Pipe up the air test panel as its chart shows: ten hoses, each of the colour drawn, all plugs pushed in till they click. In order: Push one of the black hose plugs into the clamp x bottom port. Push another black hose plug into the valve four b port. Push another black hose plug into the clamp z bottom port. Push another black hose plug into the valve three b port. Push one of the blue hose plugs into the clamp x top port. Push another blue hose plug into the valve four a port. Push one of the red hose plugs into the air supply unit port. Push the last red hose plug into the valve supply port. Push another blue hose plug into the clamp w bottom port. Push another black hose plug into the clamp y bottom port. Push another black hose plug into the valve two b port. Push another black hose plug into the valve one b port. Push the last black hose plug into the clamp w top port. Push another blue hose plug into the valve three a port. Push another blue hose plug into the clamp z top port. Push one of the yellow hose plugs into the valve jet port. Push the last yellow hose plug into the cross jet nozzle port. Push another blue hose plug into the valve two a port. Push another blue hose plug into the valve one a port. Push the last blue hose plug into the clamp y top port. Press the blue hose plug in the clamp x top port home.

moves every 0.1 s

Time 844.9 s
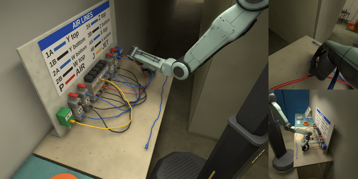C541 R530680514493590543600507501000t522543629i526568631m508553576r486550569e565616429

R522485481500492499500t503521489i504480488m500502499r500501498
R523486478499490499500t503523487i503479486m500501500r500502499
R522483475499488499500i504478486
R520479473499486499500t504523486
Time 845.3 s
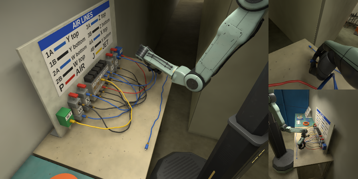C541 R540672504487591540598506518000t522543629i525568631m508554576r486552567e579623415

R514475474499485499500
R507471475499484498500
R501468477499484498500
R498467478499484498500
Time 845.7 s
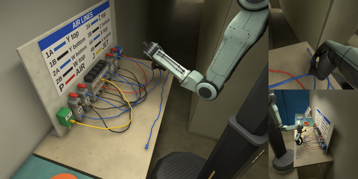C541 R542659493480592535591505541000t522543629i525568631m508554576r486552567e591626404

R495467478499483498500
R493467477499483498500
R493470480499485499500
R494475485500488499500
